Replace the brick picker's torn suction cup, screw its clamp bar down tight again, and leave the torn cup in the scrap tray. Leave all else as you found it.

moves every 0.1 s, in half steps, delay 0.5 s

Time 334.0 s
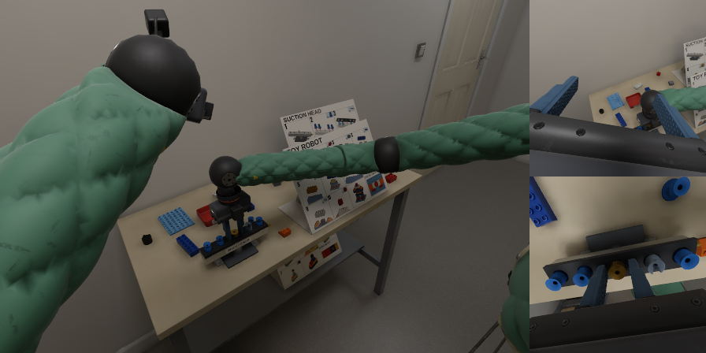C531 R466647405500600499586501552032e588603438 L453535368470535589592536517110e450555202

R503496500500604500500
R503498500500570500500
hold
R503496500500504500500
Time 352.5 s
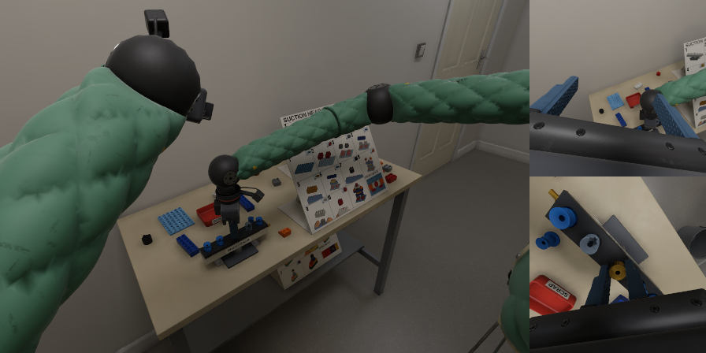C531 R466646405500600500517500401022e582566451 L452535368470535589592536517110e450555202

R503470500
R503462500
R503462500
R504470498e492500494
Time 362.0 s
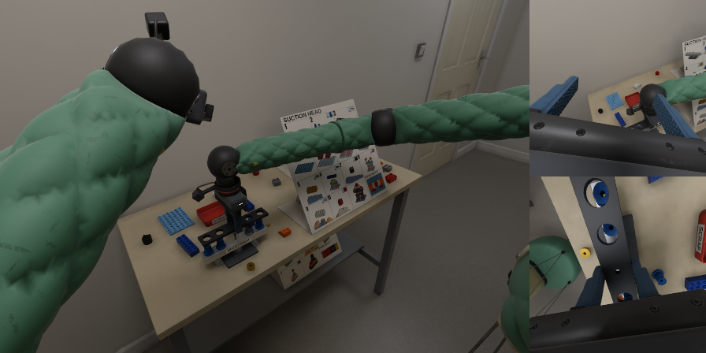C531 R468640405501600500443500582039e586583448 L453537369472536589592536515100e450555202

R602488506 L525600545487534490492
R599490514 L527596544488532493500
R595490521 L526596541488532493492
R592488531 L526596541485532493500
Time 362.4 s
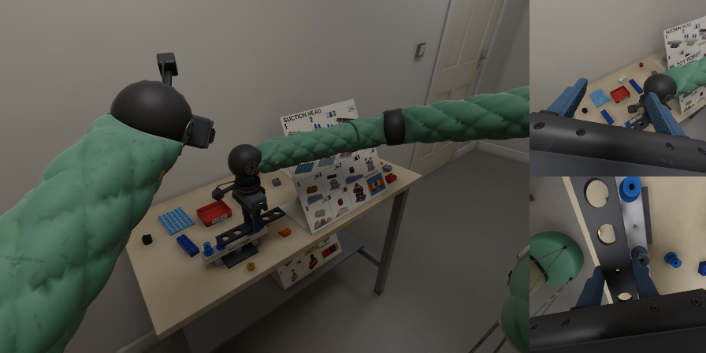C531 R482638403500600500443500582039e597586453 L457552376489541590595531497078e449562205

R589486542 L525598543485530493492
R583486550 L524596541485530496500
R577488558 L525598540485530496492
R566488559 L523596538484530498500
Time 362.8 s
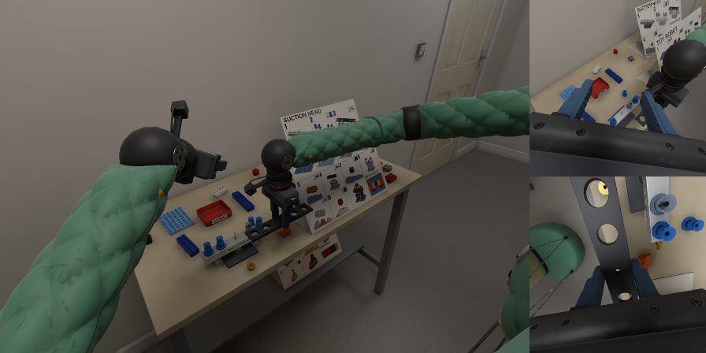C531 R501637404500600500443499582039e614587461 L461572385512548587594523474070e448575215

R553490552 L522598540484530498492
R536492538 L522596540486530499500
R522494524500500500500 L520594539486530502500
R511494511 L518584532486526502500
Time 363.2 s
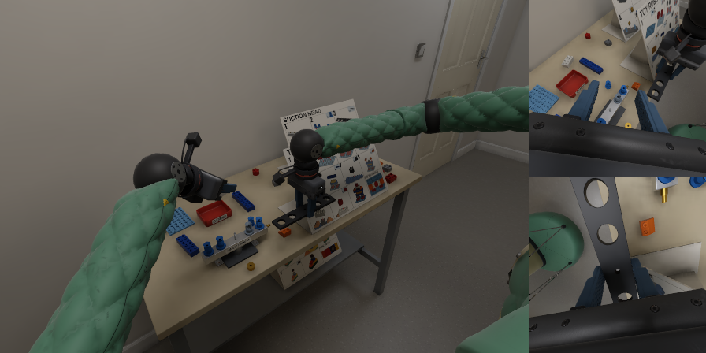C531 R522634414500600500442500582039e633584468 L466596395536557574584514448046e448589229

R506496502 L516572528489522501500
L511550519490516503500
L509530512493510502500
L506510505
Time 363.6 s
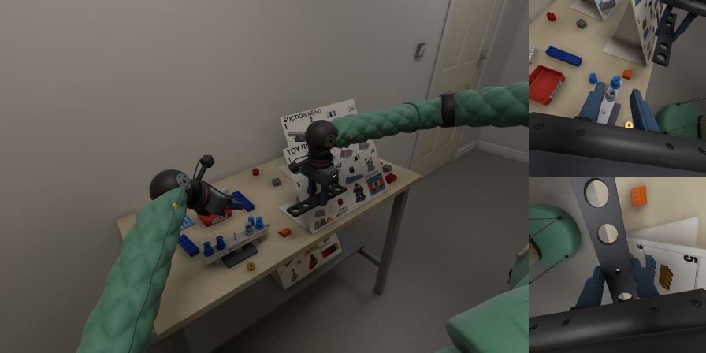C531 R532633424500600500443500582039e648581472 L471618404553563557570506429038e450601246

L504500501
hold
hold
hold
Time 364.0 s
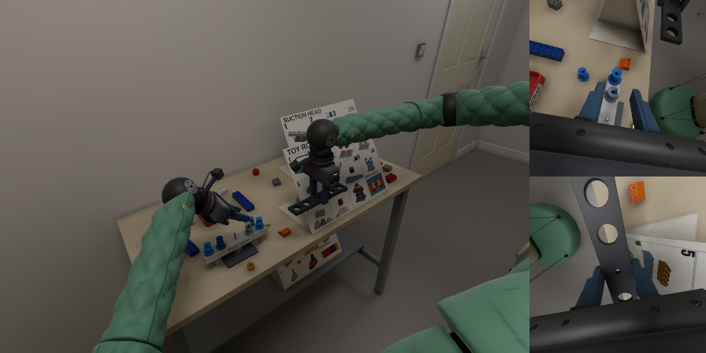C531 R532633425500600500443500582039e650581472 L473633410560568543558500419038e451607259

hold
L503496500
R503498500 L503494500
hold
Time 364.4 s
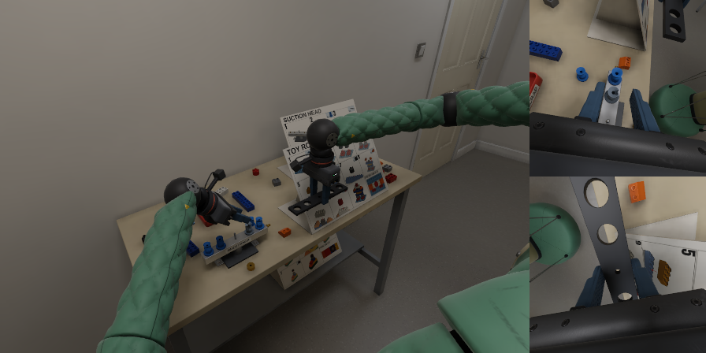C531 R532633425500600500443500582039e650581472 L474634410560568542557500418038e452607261

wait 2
L508504503
L512514507
L515526510
L517532511
L515534510
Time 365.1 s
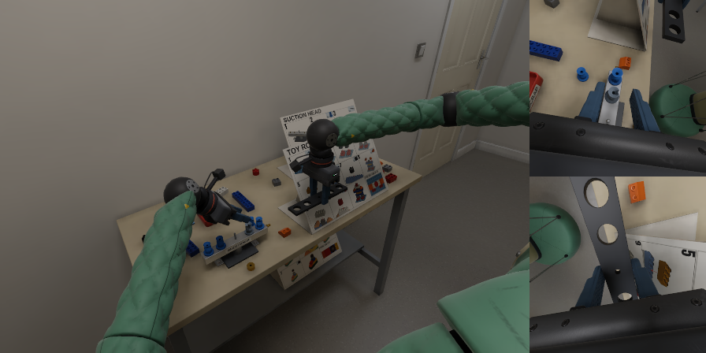C531 R532633425500600500443500582039e650581472 L474634410560568542557500418038e452607261

L511530506
L506528502
L503524500
L503516500
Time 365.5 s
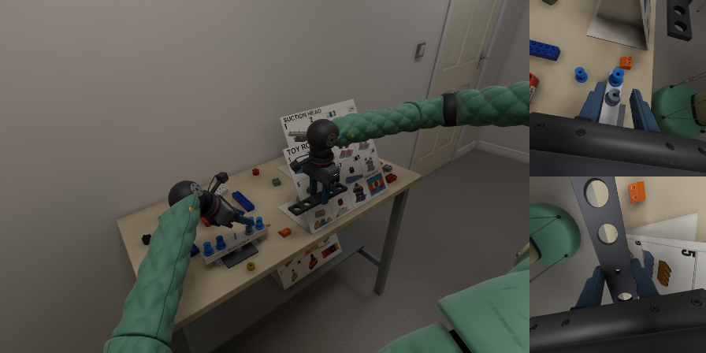C531 R532633425500600500443500582039e650581472 L476638412560568542557500418038e453609262

L503508500
hold
hold
L503496500502500501462
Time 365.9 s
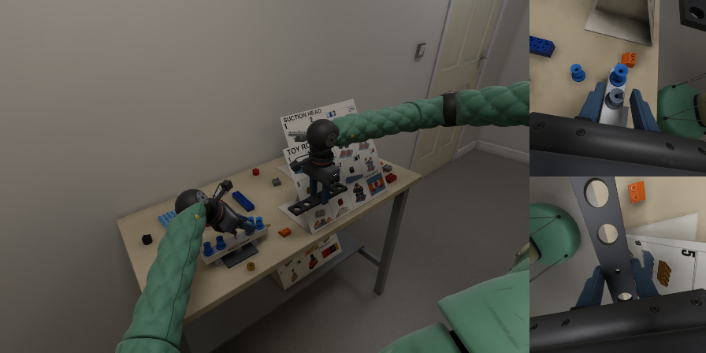C531 R532633425500600500443500582039e650581472 L477645413560568542557500418038e455612264

hold
hold
hold
hold
hold
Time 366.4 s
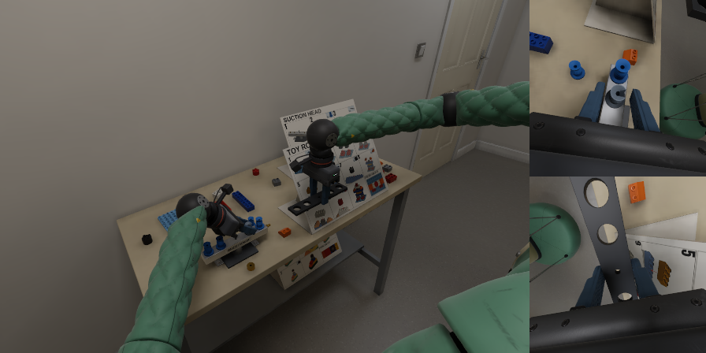C531 R532633425500600500443500582039e650581472 L477648413560568542557500418038e455613264

hold
L503490500
L503480500
L503464500
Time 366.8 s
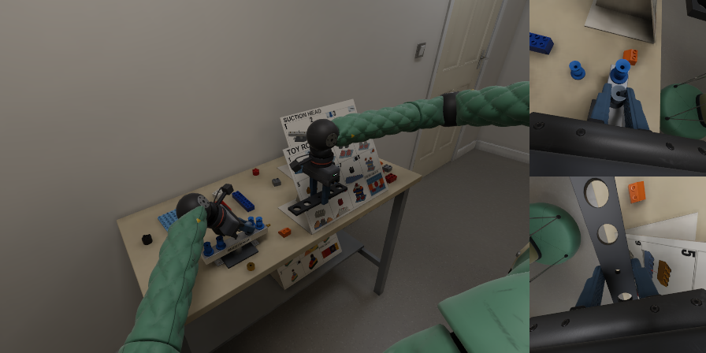C531 R532633425500600500443500582039e650581472 L477648413560568542557501418019e455613263

L503452500
L503452500
L504460498
L503476500
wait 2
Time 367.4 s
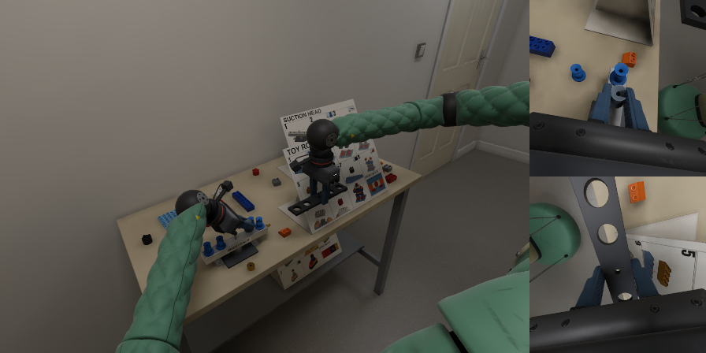C531 R532633425500600500443500582039e650581472 L477644413560568542557501418019e454612263

hold
L493496505
L482494516501502498500
L465492529501502496500
